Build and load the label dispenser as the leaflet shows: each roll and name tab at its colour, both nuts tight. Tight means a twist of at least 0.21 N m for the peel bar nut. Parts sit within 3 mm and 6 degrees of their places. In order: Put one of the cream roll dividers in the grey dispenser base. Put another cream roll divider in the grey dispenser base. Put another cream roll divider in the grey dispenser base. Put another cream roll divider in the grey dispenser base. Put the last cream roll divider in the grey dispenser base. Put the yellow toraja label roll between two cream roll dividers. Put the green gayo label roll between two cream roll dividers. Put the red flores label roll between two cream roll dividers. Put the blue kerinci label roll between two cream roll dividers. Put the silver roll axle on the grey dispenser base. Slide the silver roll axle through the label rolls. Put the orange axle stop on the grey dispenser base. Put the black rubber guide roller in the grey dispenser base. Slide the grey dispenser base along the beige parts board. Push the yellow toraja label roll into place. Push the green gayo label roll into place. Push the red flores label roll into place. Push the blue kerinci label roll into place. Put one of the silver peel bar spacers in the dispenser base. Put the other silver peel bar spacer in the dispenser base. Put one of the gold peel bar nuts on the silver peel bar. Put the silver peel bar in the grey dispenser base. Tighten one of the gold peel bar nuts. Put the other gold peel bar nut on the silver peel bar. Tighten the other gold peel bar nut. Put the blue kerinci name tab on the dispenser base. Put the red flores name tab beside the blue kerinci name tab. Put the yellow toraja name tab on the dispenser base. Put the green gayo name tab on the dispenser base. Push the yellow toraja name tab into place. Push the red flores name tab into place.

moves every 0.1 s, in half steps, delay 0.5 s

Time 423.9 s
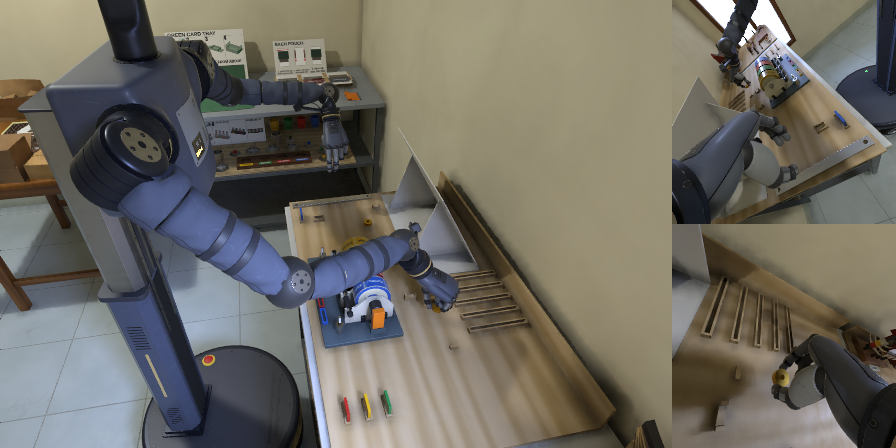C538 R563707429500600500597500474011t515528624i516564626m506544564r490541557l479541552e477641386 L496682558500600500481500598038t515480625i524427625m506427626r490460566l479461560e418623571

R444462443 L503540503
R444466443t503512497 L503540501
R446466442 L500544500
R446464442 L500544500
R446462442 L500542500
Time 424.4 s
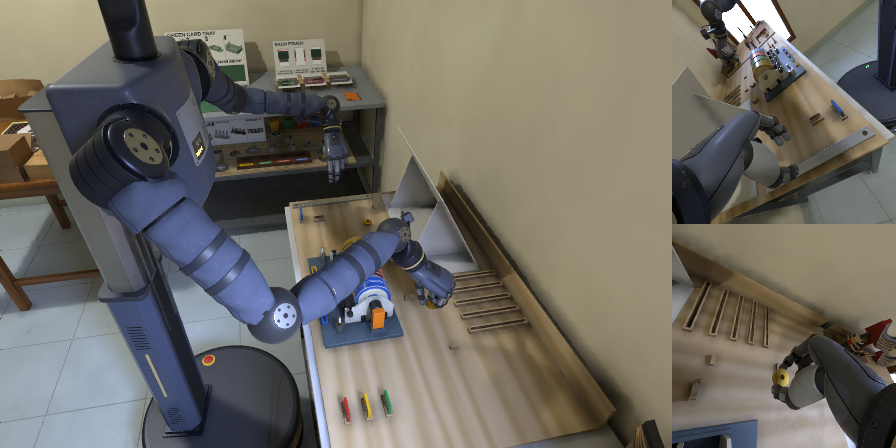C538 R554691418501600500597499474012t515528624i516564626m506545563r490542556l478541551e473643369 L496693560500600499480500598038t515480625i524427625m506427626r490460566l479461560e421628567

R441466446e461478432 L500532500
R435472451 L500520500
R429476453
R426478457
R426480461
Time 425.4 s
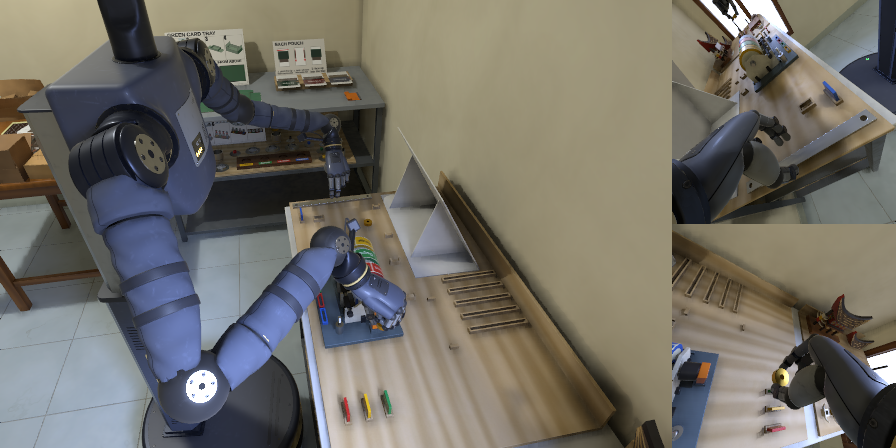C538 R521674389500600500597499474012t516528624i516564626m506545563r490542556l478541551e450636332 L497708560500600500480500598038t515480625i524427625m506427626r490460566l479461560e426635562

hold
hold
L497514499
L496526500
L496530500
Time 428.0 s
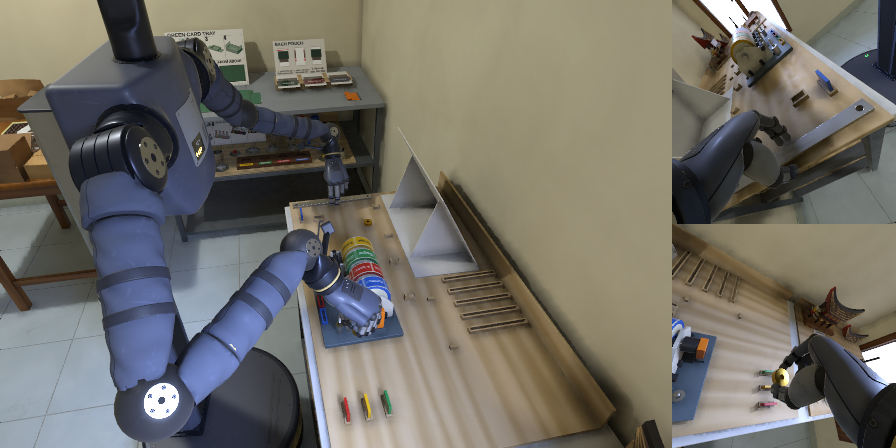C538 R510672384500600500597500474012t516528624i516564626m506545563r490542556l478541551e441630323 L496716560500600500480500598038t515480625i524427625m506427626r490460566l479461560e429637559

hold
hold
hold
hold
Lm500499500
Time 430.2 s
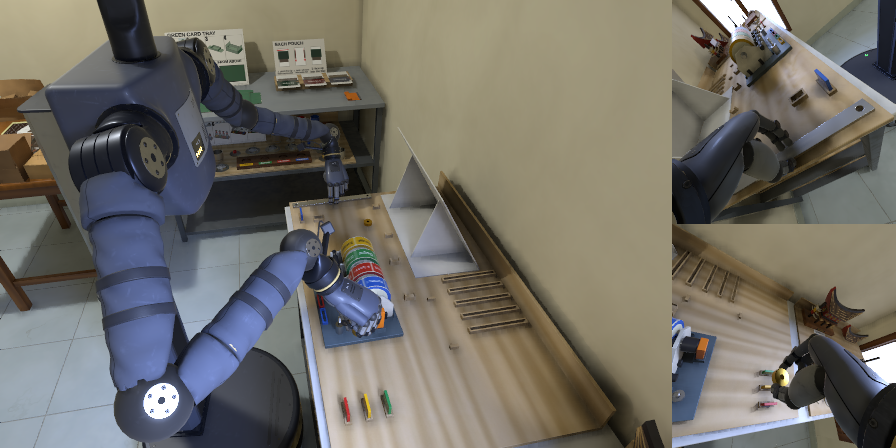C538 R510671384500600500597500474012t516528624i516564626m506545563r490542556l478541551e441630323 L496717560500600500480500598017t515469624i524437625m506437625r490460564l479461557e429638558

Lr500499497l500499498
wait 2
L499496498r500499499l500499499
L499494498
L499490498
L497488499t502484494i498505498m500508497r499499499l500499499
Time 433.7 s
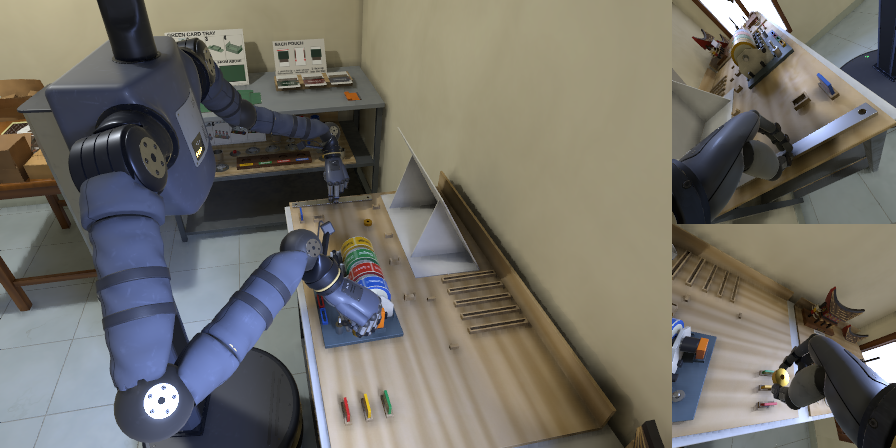C538 R510672384500600500597500474012t515528624i516564626m506545563r490542556l478541551e441630323 L496715559500600500480500598003t516460622i522448622m507437626r490457556l479458551e428637559

Lt500507501i501487503m499498499r500502504l500501503
Lt499518502i502481503m500491499r500501506l501503506
Lt499519502i501484502m500489500r500501505l500502505
hold
Lt500506501r500500502l500500502
Lr500500502
Lr500500502l501500502
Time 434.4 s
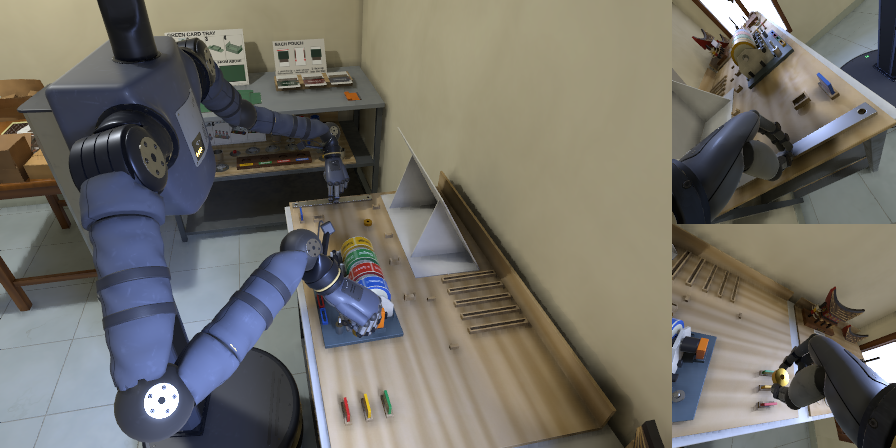C538 R510671384500600500597500474012t516528624i516564626m506545563r490542556l478541551e441630323 L496715559500600500480500598006t516461622i523443623m506438625r490458558l478459552e428637559

Lr500500502
L498498501l500500502
L498494501r500501501l500500501
L500492500r500501501
hold
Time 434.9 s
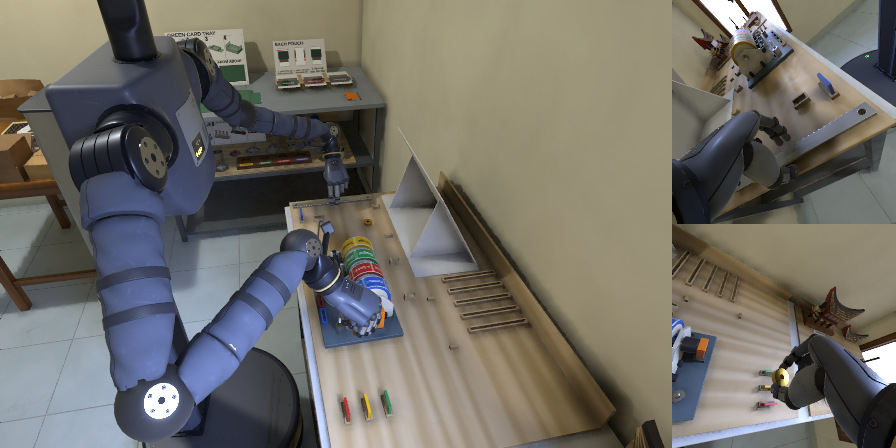C538 R510671384500600500597500474012t517528624i516564626m506545563r490542556l478541551e441630323 L496715559500600500480500598038t515480625i524427625m506427625r490459564l479461558e428637559

hold
L500500500
hold
hold
Lt500502500i499496501m500503498
Lt500512501i497486502m499516489
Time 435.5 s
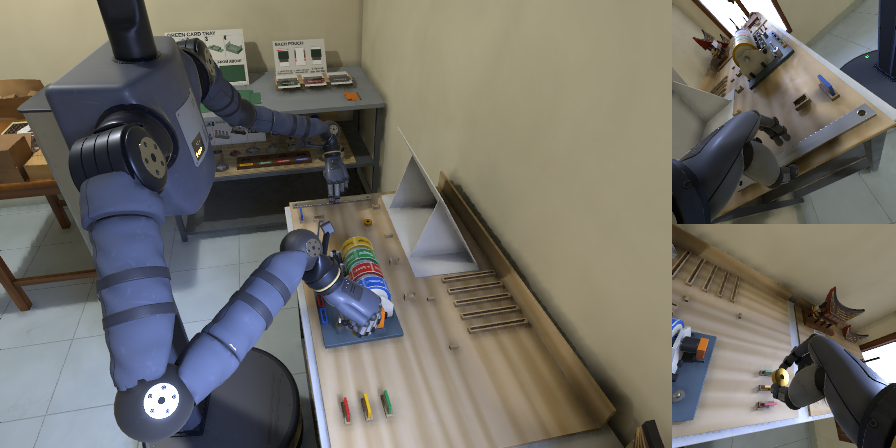C538 R510672384500600500597500474012t517528624i516564626m506545563r490542556l478541551e441630323 L496714559500600500480500598038t515480625i524427625m506427625r490460566l479461560e427637559

Rt500511497 Lt500523500i496475500m499527471
Lt501528498i495477498m500523461
Lt500521497i494482496m501513466
hold
Lt500504499m500502493
Lm500500495
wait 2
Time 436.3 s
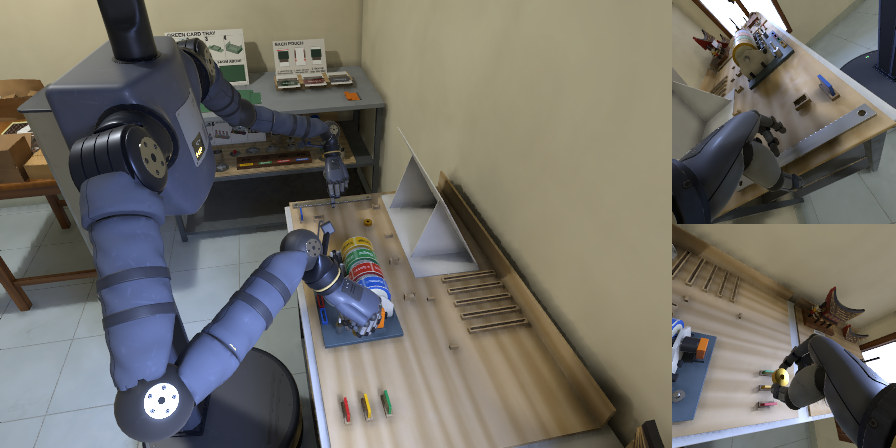C538 R510671384500600500597500474012t516528624i516564626m506545563r490542556l478541551e441630323 L496714559500600500480500598058t515501625i520404626m505453596r490460566l479461560e427637559

hold
hold
hold
hold
hold
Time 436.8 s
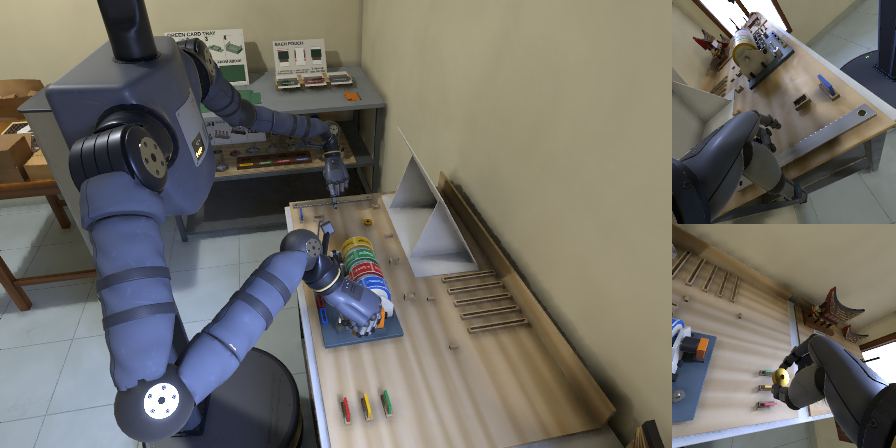C538 R510671384500600500597500474012t515528624i516564626m506545563r490542556l478541551e441630323 L496714559500600500480500598072t515512623i515395623m506457575r490460566l479461560e427637559

hold
hold
hold
Rt503511497
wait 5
Rt500511497
hold
hold
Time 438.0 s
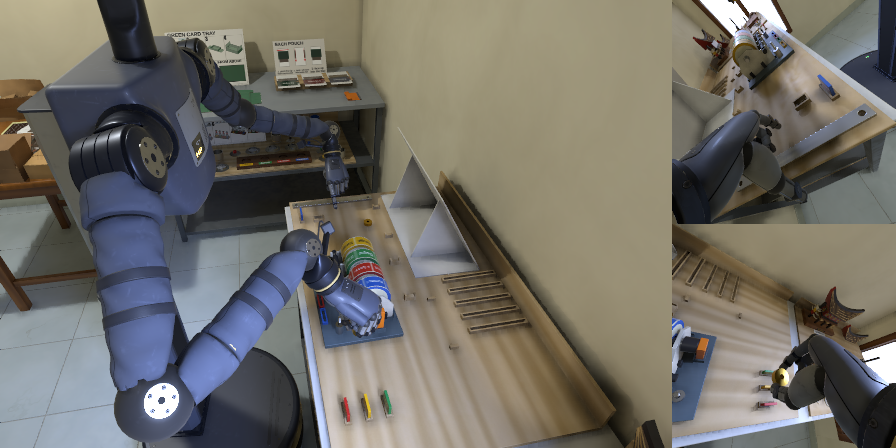C538 R510671384500600500597500474012t517528624i516564626m506545563r490542556l478541551e441630323 L496714559500600500480500598072t515512623i515395623m506457575r490460566l479461560e427637559

hold
hold
hold
hold
hold
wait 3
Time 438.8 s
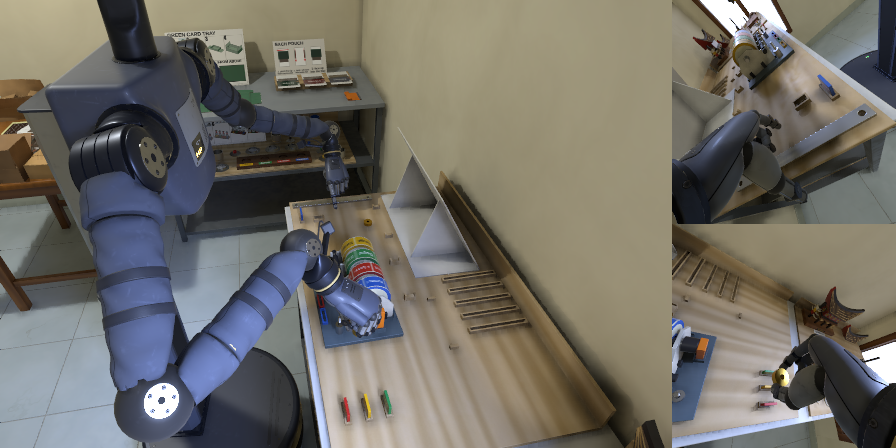C538 R510671384500600500597500474012t516528624i516564626m506545563r490542556l478541551e441630323 L496714559500600500480500598072t515512623i515395623m506457575r490460566l479461560e427637559

hold
L502500499500502500500t500496501i500504501
L503500501t500485502i500516501
L503500501500504500500t500483499i500518497
Lt500486495i500515492
L502500499500502500500t500489488i501513483
Lt501490485i501511487
Lt501489488i501510492
Lt501489493i500503498
Lt500497498i500504500
Lt500496499
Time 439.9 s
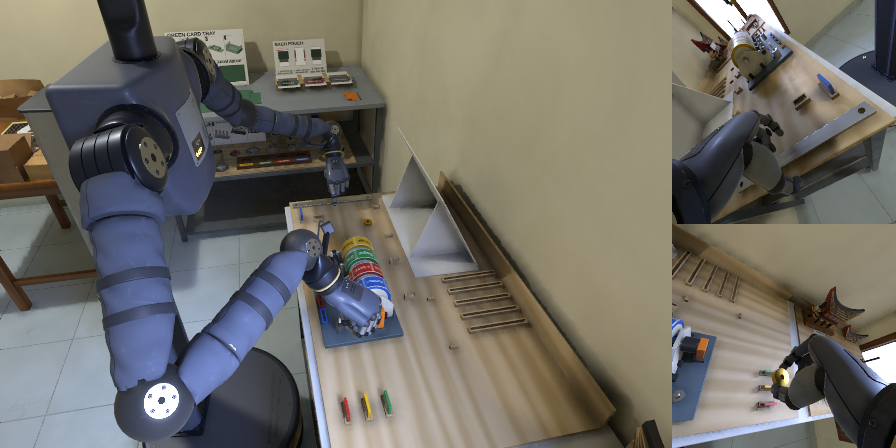C538 R510672384500600500597500474012t516528624i516564626m506545563r490542556l478541551e441630323 L497714559500600500482500598044t515495622i515414621m506457575r490460566l479461560e429637559

hold
Li500501500
Li500504499m500500499r500500499
Lt501499500i500501500r501500500
Lr500500501
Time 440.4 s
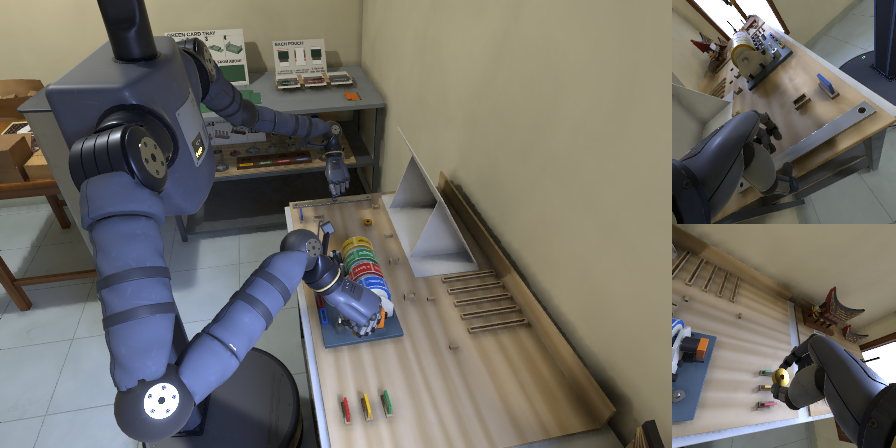C538 R510671384500600500597500474012t516528624i516564626m506545563r490542556l478541551e441630323 L497714559500600500483500598023t516479607i516427608m506457575r490460566l479461560e429637559

L499508498i500498500r500500501
L499516498
L499522498
L499520498
L499516498
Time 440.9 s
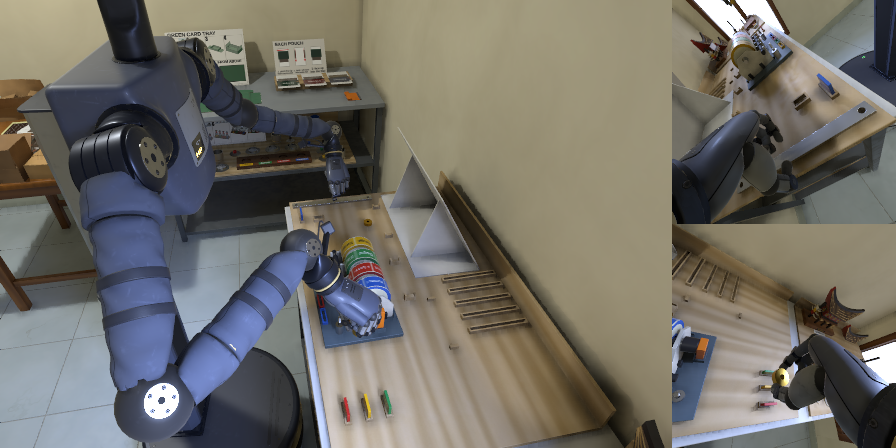C538 R510671384500600500597500474012t516528624i516564626m506545563r490542556l478541551e441630323 L497714559500600500483500598018t516477606i517431608m506457574r490460566l479461560e429637559

L500508500
hold
hold
L500500500
hold
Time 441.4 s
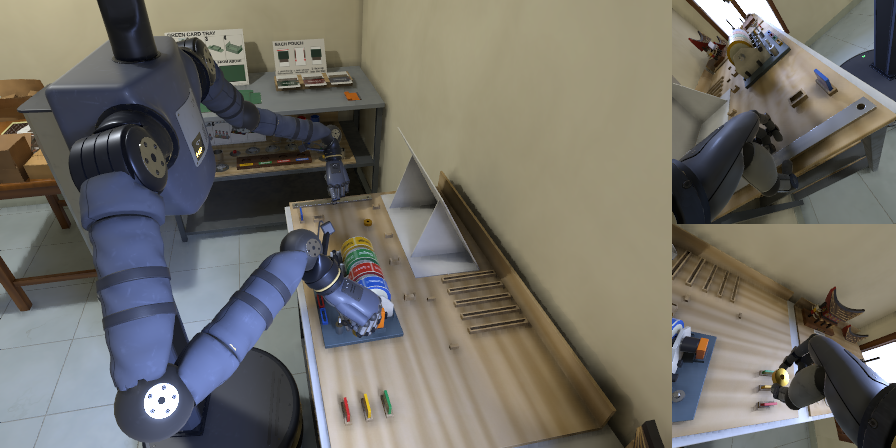C538 R510672384500600500597500474012t516528624i516564626m506545563r490542556l478541551e441630323 L497718559500600500482500598019t517476606i517429608m506457574r490460567l479461560e430638557

L500502500
L500504500
hold
L500502500
L500502500
L500502500
L500502500
hold
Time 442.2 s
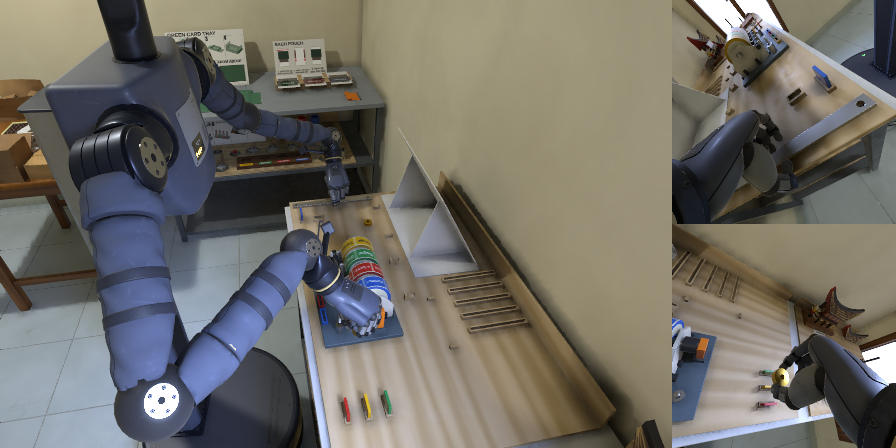C538 R510671384500600500597500474012t516528624i516564626m506545563r490542556l478541551e441630323 L497720559500600500483500598019t517476606i517429608m506457574r490460567l479461560e431639557

hold
L500500500
hold
hold
L500502500
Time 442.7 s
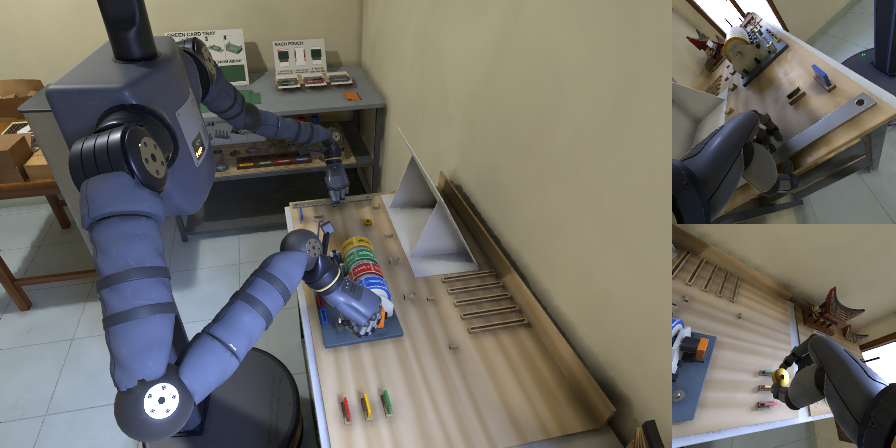C538 R510671384500600500597500474012t516528624i516564626m506545563r490542556l478541551e441630323 L497720559500600500483500598019t517476606i517429608m506457574r490460567l479461560e432639556

L500504500
L500506500
L500506500
hold
L500502500
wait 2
L500504500
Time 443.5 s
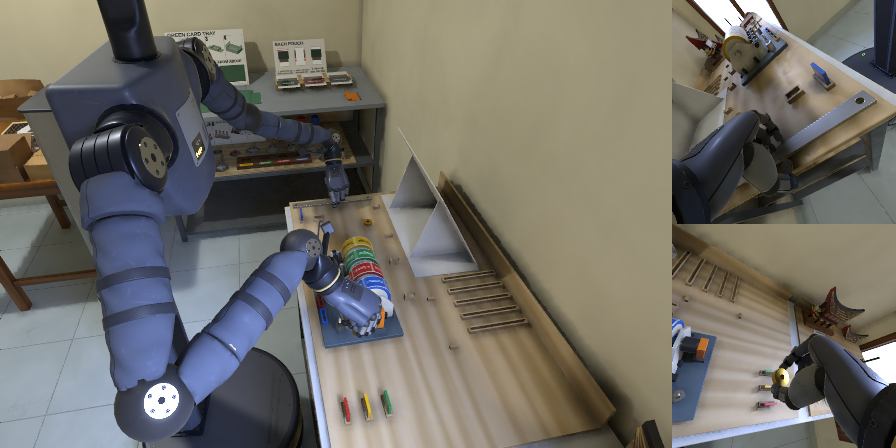C538 R510671384500600500597500474012t516528624i516564626m506545563r490542556l478541551e441630323 L497721559500600500483500598019t517476606i517429608m506457574r490460567l479461560e432639556

hold
L498502501t499501500i499500501
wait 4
Lt501495500i500505501
hold
Li501505500
Li501505500m500500501
Lt500498500i500505500
Li500505500
Lt500497500i499499500
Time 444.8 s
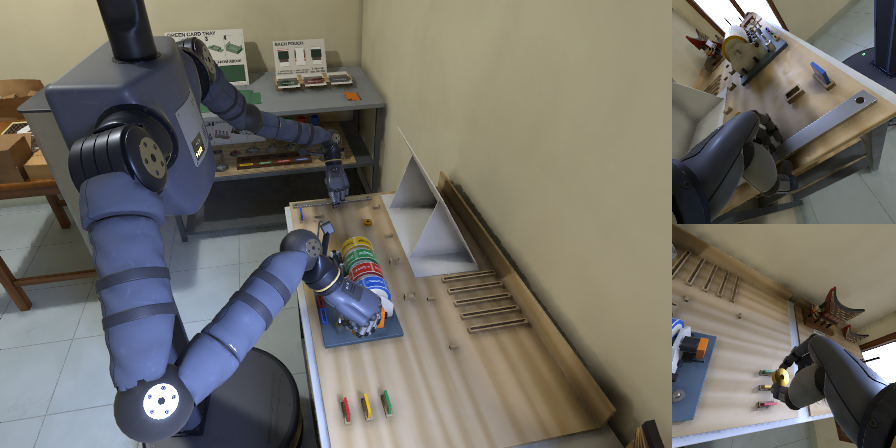C538 R510672384500600500597500474012t516528624i516564626m506545563r490542556l478541551e441630323 L497721559500600500483500598018t516477606i517430607m506457574r490460567l479461560e433639556

Lt500499499i500502499m500500499r500500499
Lt501497498i501504498m500500497r500500497l500500498
L500502500t501495498i501507498l501500497
Lm500500497r500500497
Lt500494498i501508498m500500497r500500497l501500497
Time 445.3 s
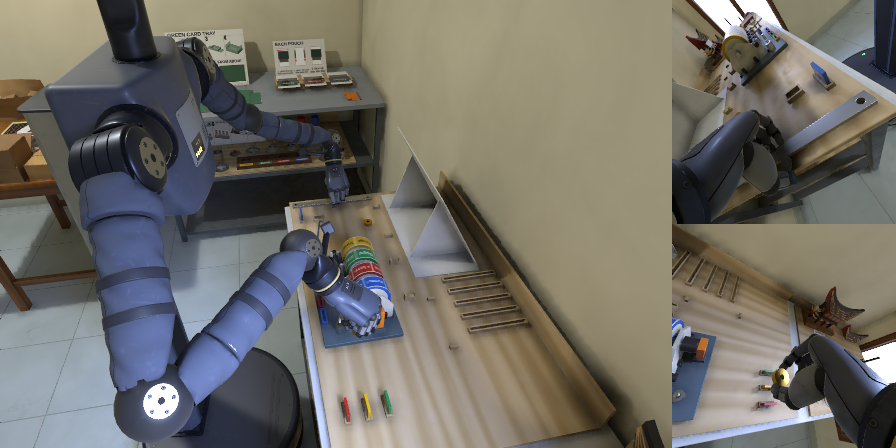C538 R510672384500600500597500474012t516528624i516564626m506545563r490542556l478541551e441630323 L497722559500600500483500598010t517471606i518437607m506457574r490460567l479461560e433639556

Li501508497m500500497r500500497
Lm500500497r500500497l500500498
Lm500500497r500500497l500500498
hold
Rt502511497 Lm500500497r500499497l500499498
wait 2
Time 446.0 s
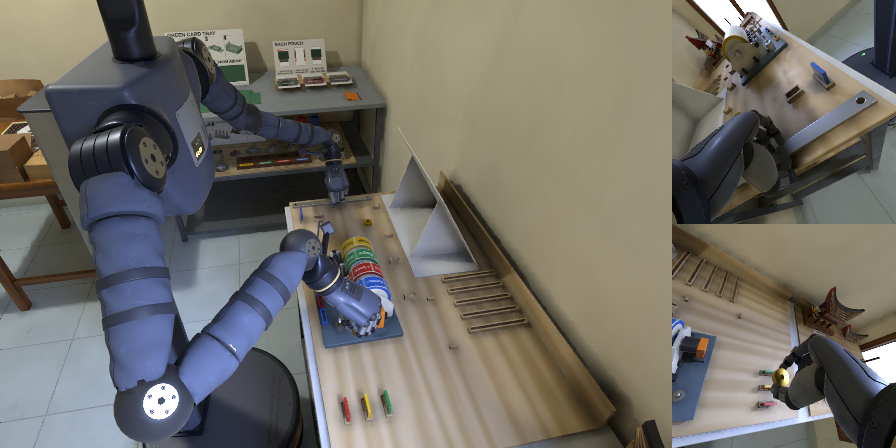C538 R510671384500600500597500474012t516528624i516564626m506545563r490542556l478541551e441630323 L497721559500600500483500598009t517470606i518437608m506457569r490460562l480461555e433639556

L500496500m500499498r499499499l500499499
L502492499
L502486499
L501482497m500499499r500499499l500499499
L499480498
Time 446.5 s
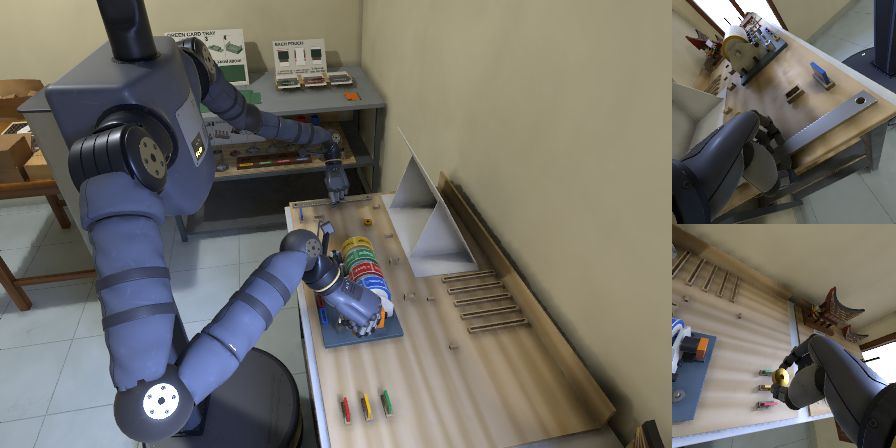C538 R510671384500600500597500474012t516528624i516564626m506545563r490542556l478541551e441630323 L497721559500600500483500598008t517470606i518437608m506457565r490459557l479460552e433639556

L498480501
L499482503
L501486502
L500492500
hold
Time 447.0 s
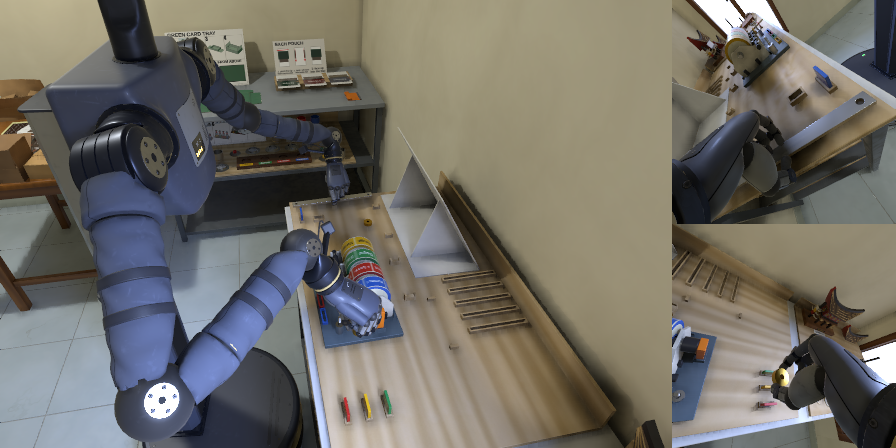C538 R510671384500600500597500474012t517528624i516564626m506545563r490542556l478541551e441630323 L497719559500600500483500598009t517470607i518437608m506455563r490458556l478459551e431639557

hold
hold
hold
hold
hold
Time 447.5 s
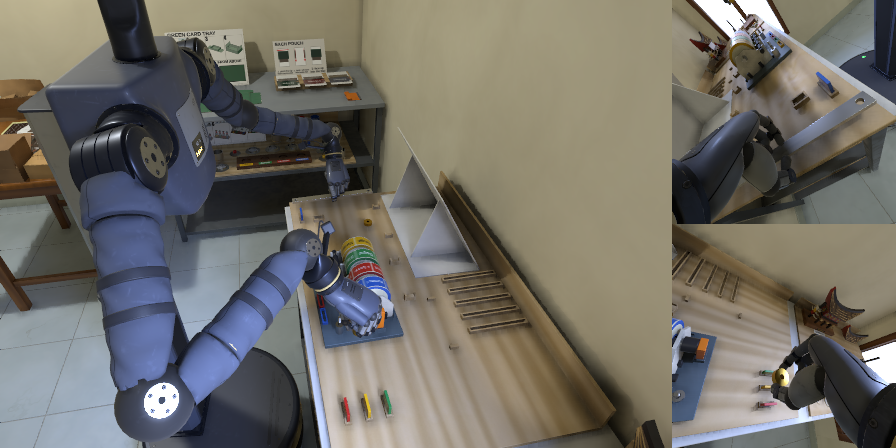C538 R510671384500600500597500474012t517528624i516564626m506545563r490542556l478541551e441630323 L497715559500600500483500598009t518470607i518437608m506455562r490458556l478458551e429638558

L499492498
L499486498
L497476499
L498470496
L498466496
L498468496501498502500
L496472495501492502500
L496478491500488500500
L493486488500482500500
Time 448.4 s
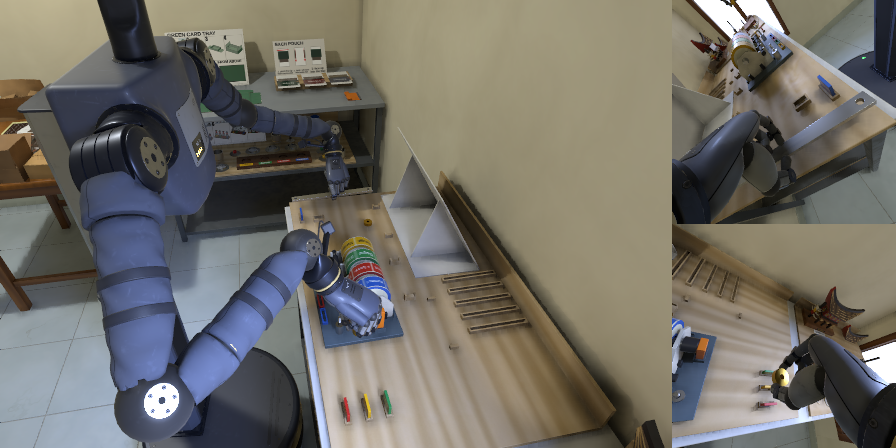C538 R510672384500600500597500474012t517528624i516564626m506545563r490542556l478541551e441630323 L497713559500600500483500598009t518470607i518437608m506455562r490458556l478458551e428637559

L492488486500478500500
L492490486500478500500
L492490486500476500500
L492490486500476500500
L492490486500478500500
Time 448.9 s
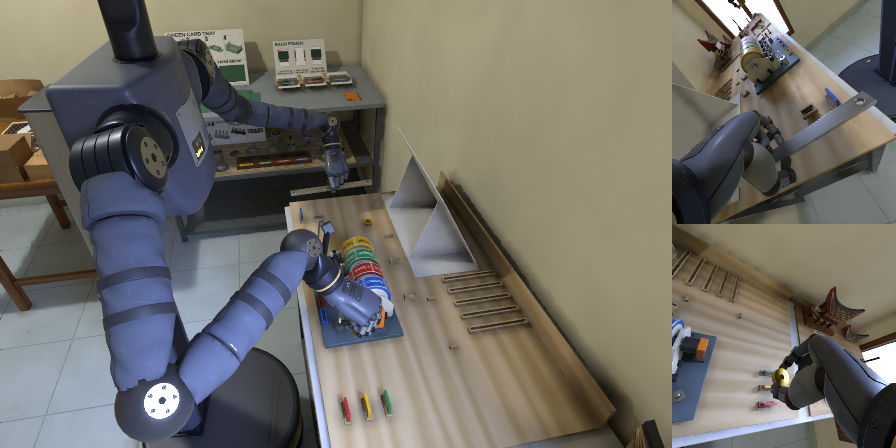C538 R510672384500600500597500474012t517528624i516564626m506545563r490542556l478541551e441630323 L496705557500600500478500598009t518470607i518437608m506455562r490458556l478458551e423635562

L494490485499478498500
L494492485499476498500
L494492485500476500500
L492492486500478500500
L491492484500478500500
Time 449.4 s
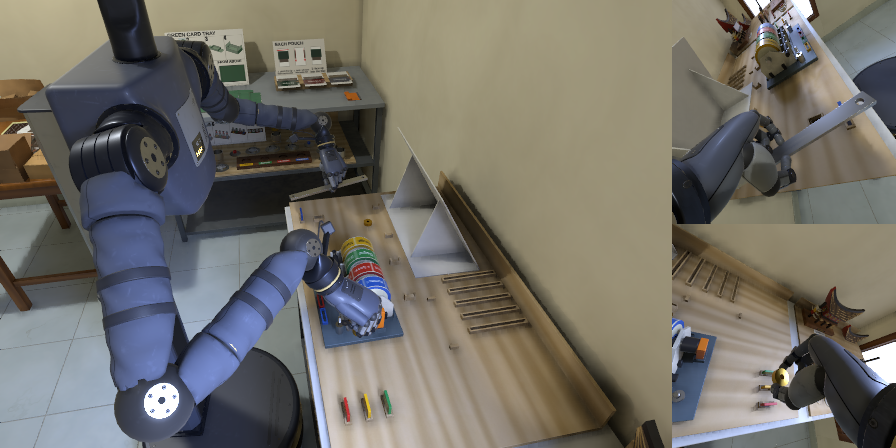C538 R510672384500600500597500474012t517528624i516564626m506545563r490542556l478541551e441630323 L494702554499600501458499591009t518470607i518437608m506455562r490458556l478458551e413634563

L491494484500476500500
L491496482500476500500
Rt500511497i501488496 L489498483500478500500
L489498485500478500500
L491496484500476500500
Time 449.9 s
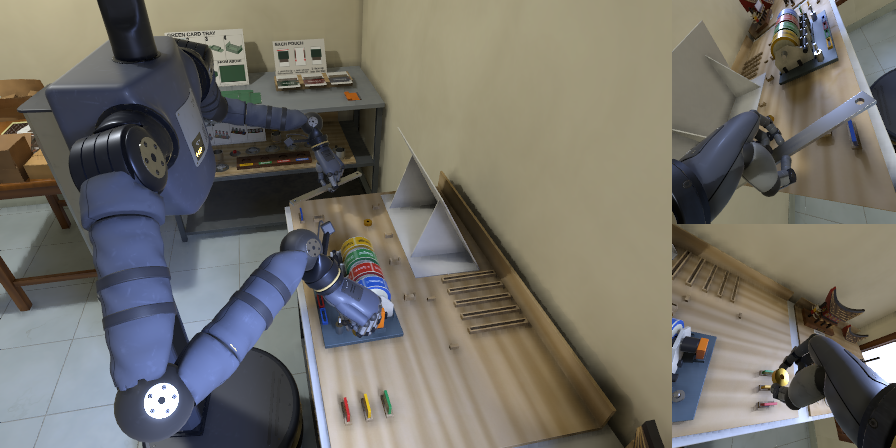C538 R510671384500600500597500474012t517528624i516564626m506545563r490542556l478541551e441630323 L492700550500600500439499580009t518470607i518437608m506455562r490458556l478458551e405633563

L491498484500476500500
L491498484500478500500
L491498484500478500500
L489500485500476500500
L489500485500476500500
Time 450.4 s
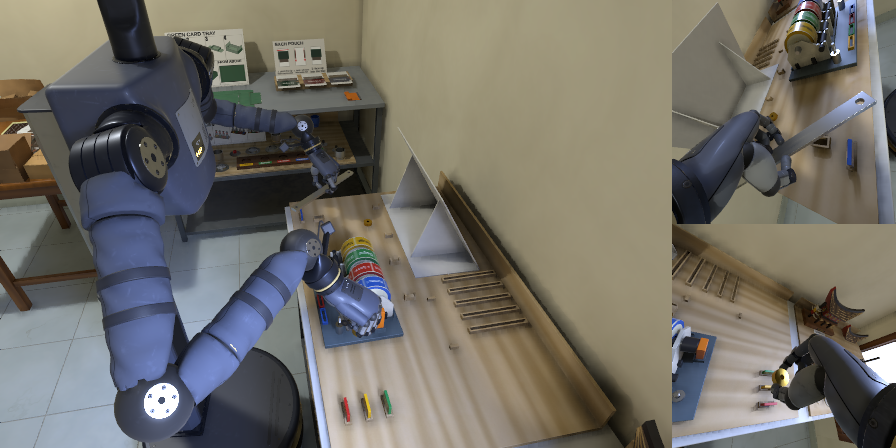C538 R510671384500600500597500474012t516527624i515564625m506545563r490542556l478541551e441630323 L490699545499600500424499565009t518470607i518437608m506455562r490458556l478458551e397633561

L491498482500478500500
L491496482500478500500
L489498483500476500500
L489498483500476500500
L491496484500478500500
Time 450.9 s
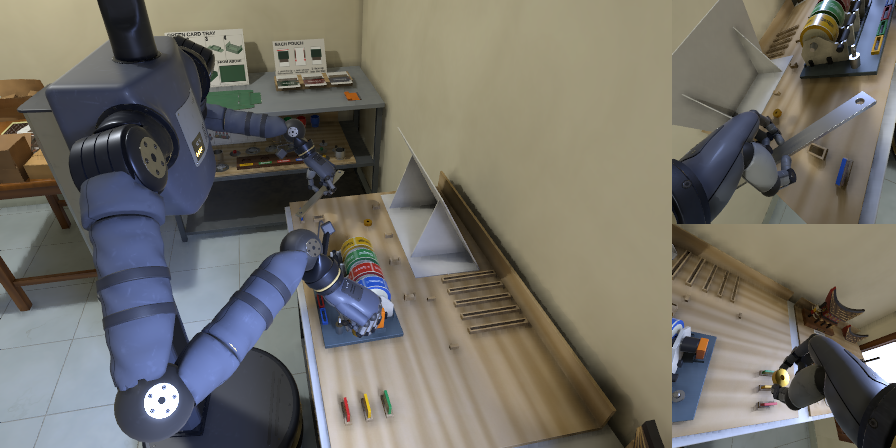C538 R510672384500600500597500474012t516527624i515564625m506545563r490542556l478541551e441630323 L488699541499600500411499546009t518470607i518437608m506455562r490458556l478458551e390635557

L491496484502478499500
L491498482502478499500
L490500480500476500500
L491498478500476500500
L492498475500478500500
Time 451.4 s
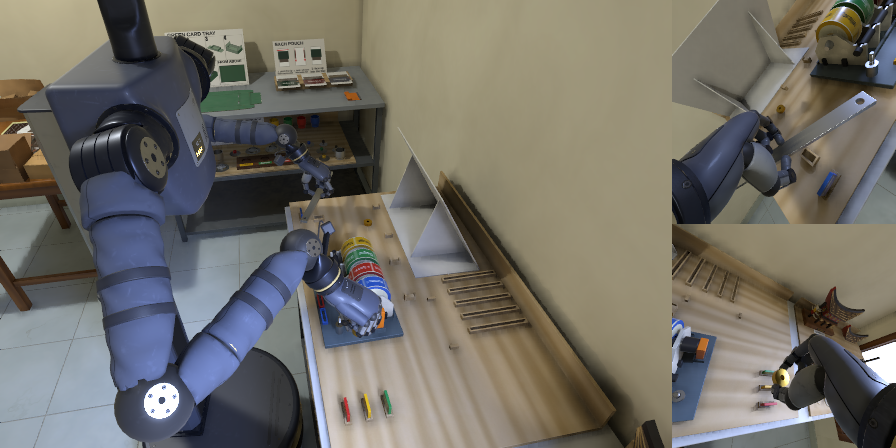C538 R510672384500600500597500474012t516527624i515564625m506545563r490542556l478541551e441630323 L485699537499600500403500526009t518470607i518437608m506455562r490458556l478458551e384640548

L490500471501478502500
L491500467501478502500
L494498464500478500500
L497498471500482500500
L499498481500488500500
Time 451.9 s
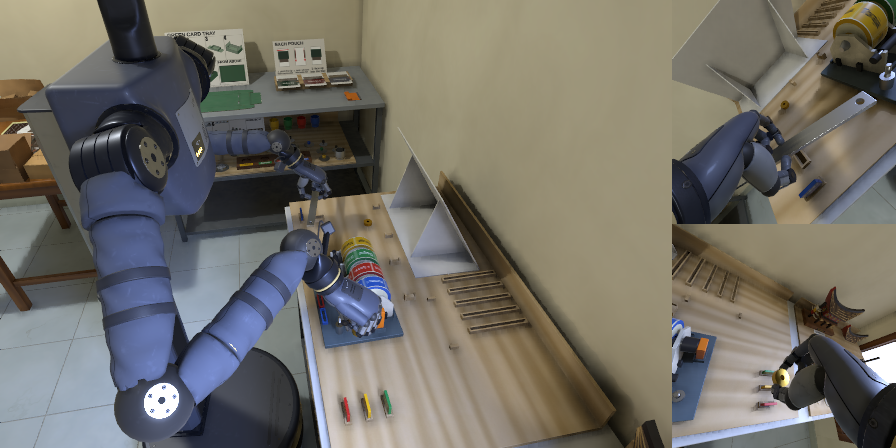C538 R510671384500600500597500474012t516527624i515564625m506545563r490542556l478541551e441630323 L483698532500600500400500504009t518470607i518437608m506455562r490458556l478458551e379647535

L499500492
L499500498
hold
hold
hold
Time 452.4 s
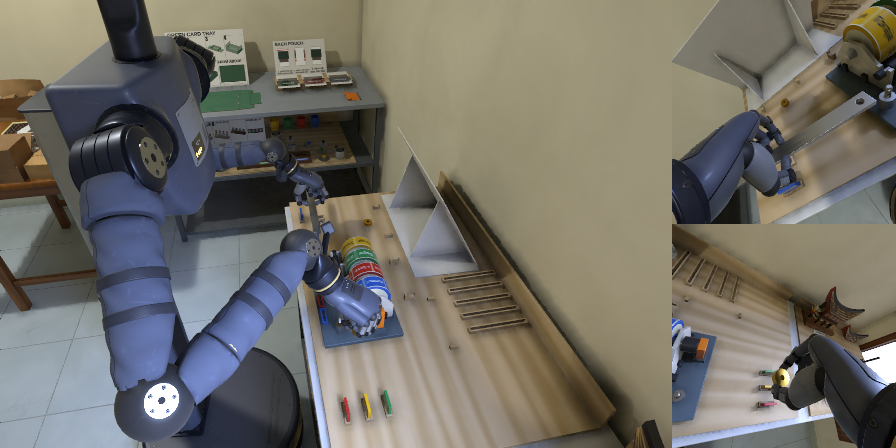C538 R510672384500600500597500474012t516527624i515564625m506545563r490542556l478541551e441630323 L481698524499600500401499485009t518470607i518437608m506455562r490458556l478458551e377652518

L502500488e500500500
L505500476e503500501
L507500460e506500508
L507500448e506502510
L508500441e512508502
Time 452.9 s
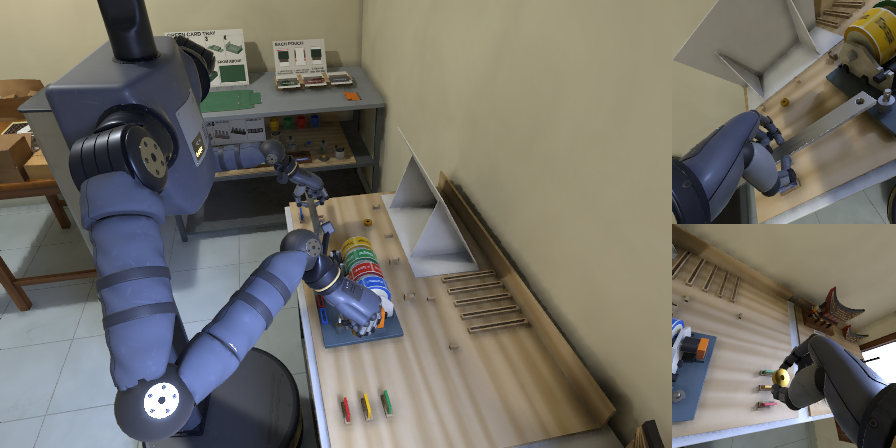C538 R510671384500600500597500474012t516527624i515564625m506545563r490542556l478541551e441630323 L481698523499600500402499483009t518470607i518437608m506455562r490458556l478458551e377653516

L512498439e517510499
L513498436e522512495
L515498436t499495497i502509495r500499500e524512496
L512500435e525512492
L512500435e527512493
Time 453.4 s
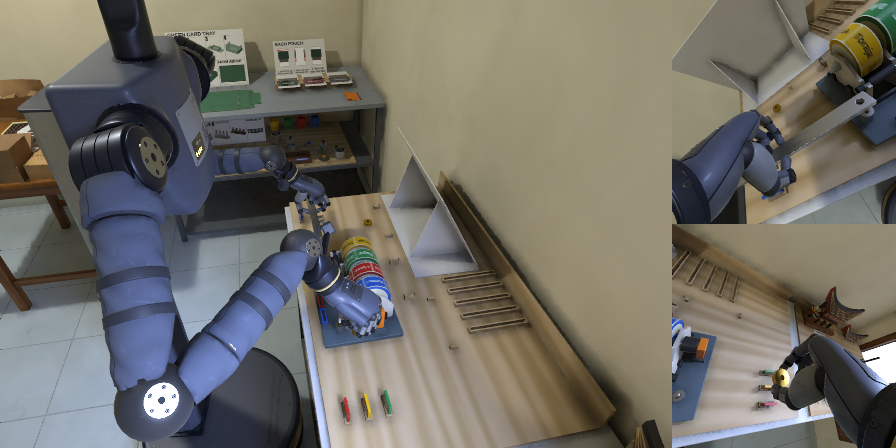C538 R510672384500600500597500474012t516527624i515564625m506545563r490542556l478541551e441630323 L482699513499600500402499483009t518470607i518437608m506455562r490458556l478458551e378653517

L512502435e529514490
L511502437e533514497
L509500438e537512506
L510500440e537512500
L509500438e541512494
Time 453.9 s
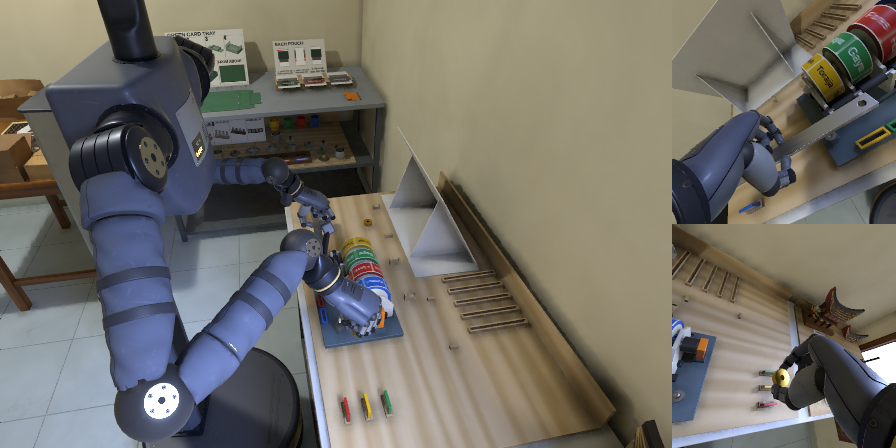C538 R510671384500600500597500474012t516527624i515564625m506545563r490542556l478541551e441630323 L486699496499600500402499483009t517470607i518437608m506455562r490457556l478458551e384656515

L509500433e546512496
L510498435e555512501
L513498436e560510499
L513498441e556508494
L510500446e549506488
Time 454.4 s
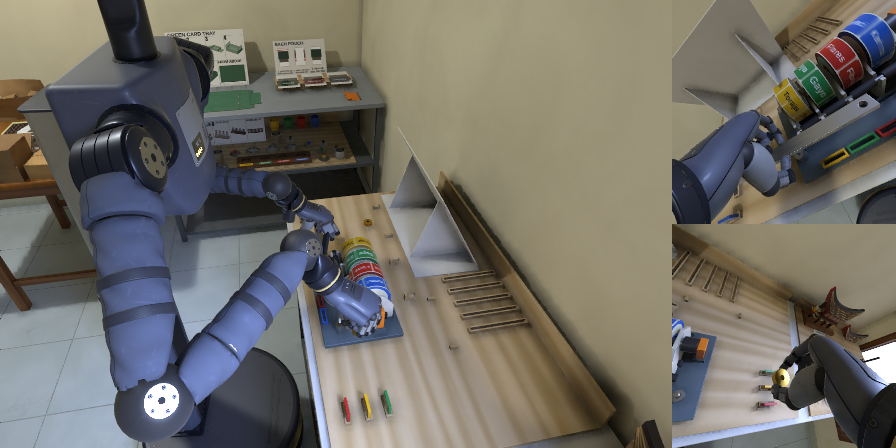C538 R510672384500600500597500474012t516527624i515564625m506545563r490542556l478541551e441630323 L489699479499600500402499483009t517470607i518437608m506455562r490457556l478458551e393659514

L508504451e546506490
L508508456e542504491
L507508460
L507506465
L506504472
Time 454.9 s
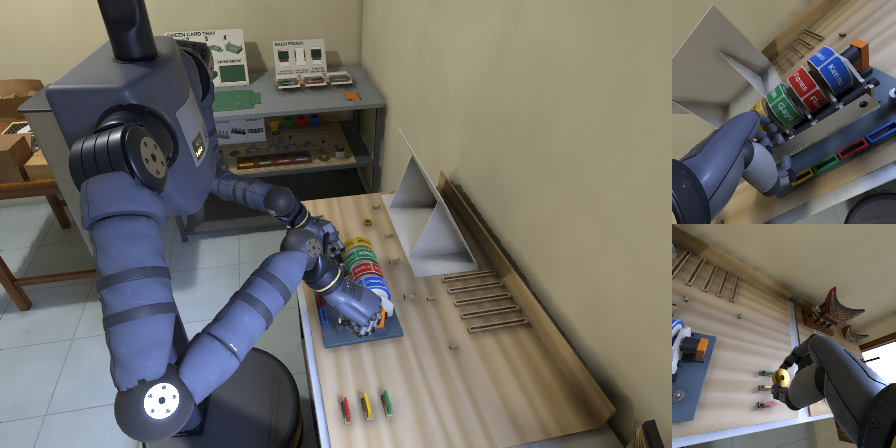C538 R510671384500600500597500474012t516527624i515564625m506545563r490542556l478541551e441630323 L492699462500600500402500483009t517470607i518437608m506455562r490457556l478458551e407662513

L502502480499498498500
hold
L498500496500500500500
hold
L500498500
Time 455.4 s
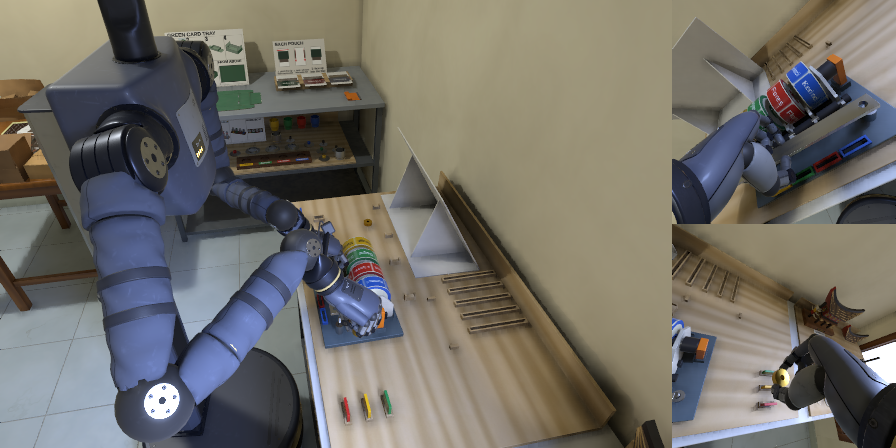C538 R510672384500600500597500474012t516527624i515564625m506545563r490542556l478541551e441630323 L494701451499600500402499483009t517470607i518437608m506455562r490457556l478458551e416663509

hold
hold
hold
L502500499
L504500498500498500500
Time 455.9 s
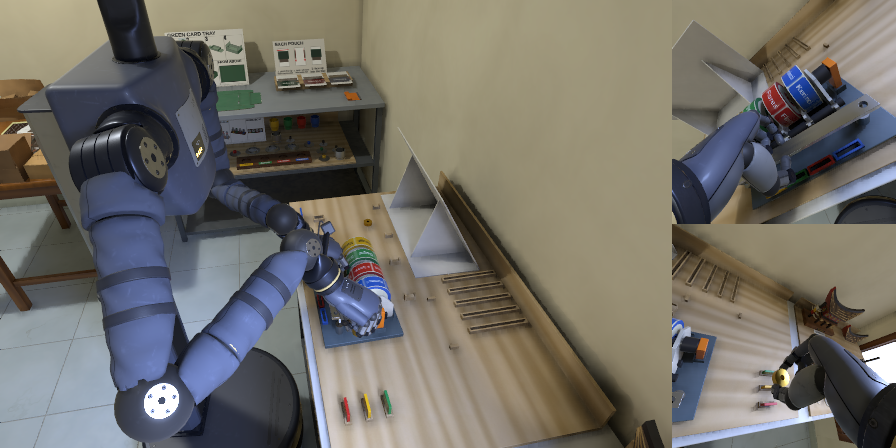C538 R510672384500600500597500474012t516527624i515564625m506545563r490542556l478541551e441630323 L494702449500600500402500482009t517470607i518437608m506455562r490457556l478458551e417664506

L504502498
L504504500500496500500e508500499
L506504500
L504502498500498500500
L502500499
L500500500
hold
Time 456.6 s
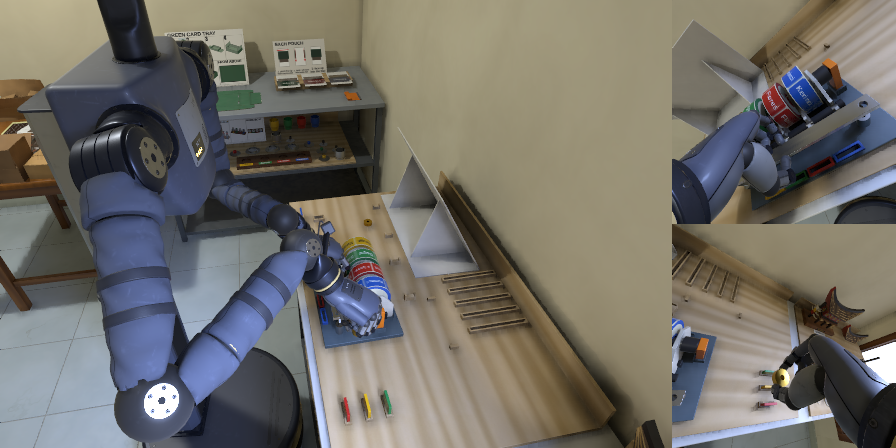C538 R510672384500600500597500474012t516527624i515564625m506545563r490542556l478541551e441630323 L495702449500600500402500481009t517470607i518437608m506455562r490457556l478458551e417664505

hold
hold
L498500501
L497502503500498500500
hold
hold
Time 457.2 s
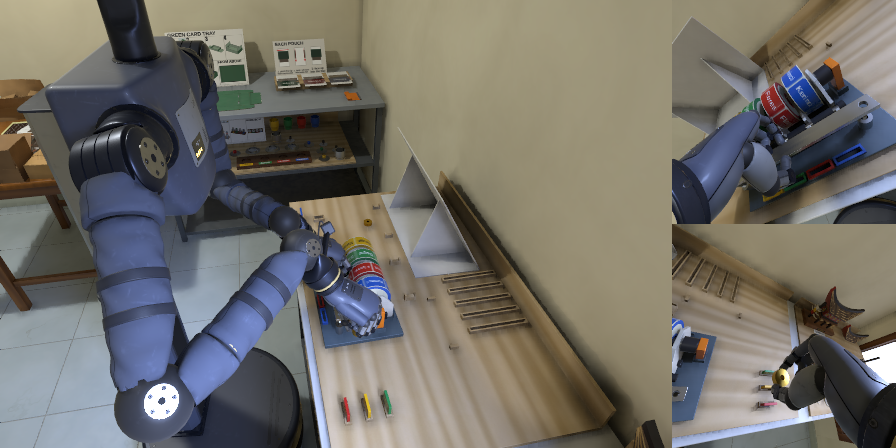C538 R510672384500600500597500474012t516527624i515564625m506545563r490542556l478541551e441630323 L496703449500600500402500479009t517470607i518437608m506455562r490457556l478458551e418664505

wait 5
L498500501
L500502500
L500504500
L500504500t501495498i501508496
L500504500
L500504500
hold
hold
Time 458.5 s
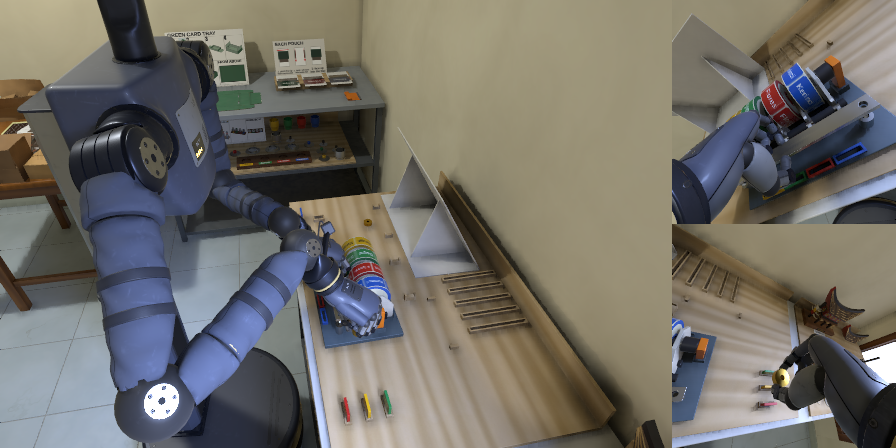C538 R510672384500600500597500474012t516527624i515564625m506545563r490542556l478541551e441630323 L495703449500600500402500479009t517470607i518437608m506455562r490457556l478458551e418664505

hold
hold
hold
hold
hold
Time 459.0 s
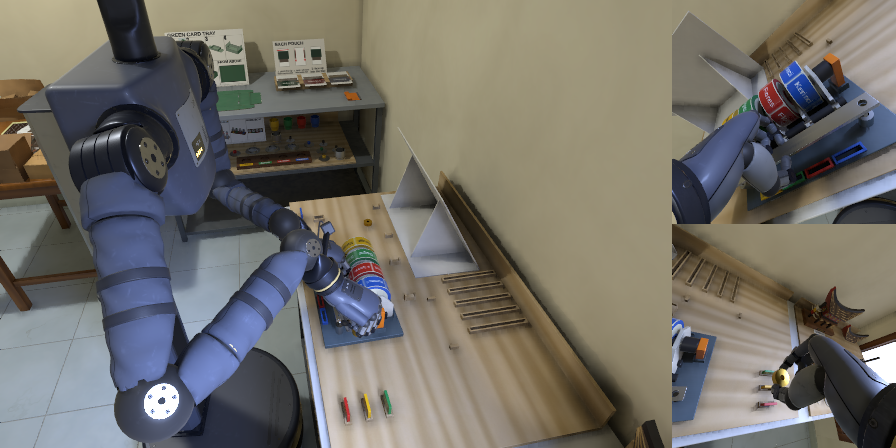C538 R510672384500600500597500474012t516527624i515564625m506545563r490542556l478541551e441630323 L495705449500600500402500479009t517470607i518438608m506455562r490457556l478458551e418664505

L500500500
L500500500500502500500
hold
L500500500
hold
L500502500
hold
L498502501
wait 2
L500500500
hold
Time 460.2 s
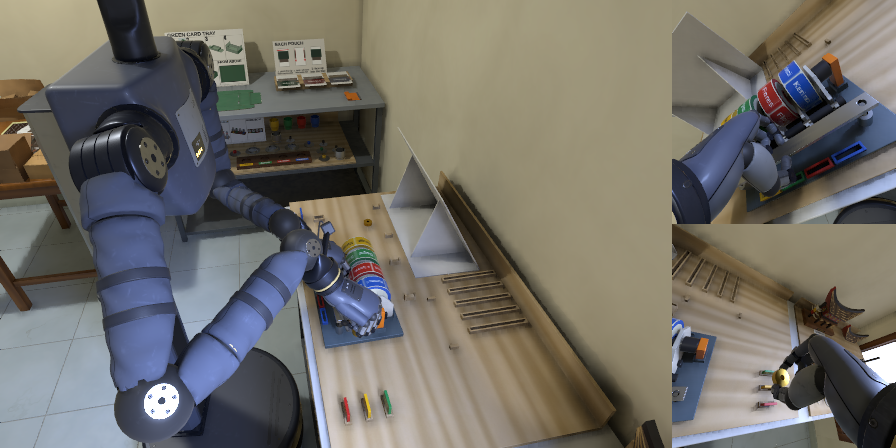C538 R510671384500600500597500474012t516527624i515564625m506545563r490542556l478541551e441630323 L495705449500600500402500480009t517470607i518438608m506455562r490457556l478458551e418664505

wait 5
L500498500
L500498500497500499500
L500500500497502499500
L501500502
hold
hold
hold
hold
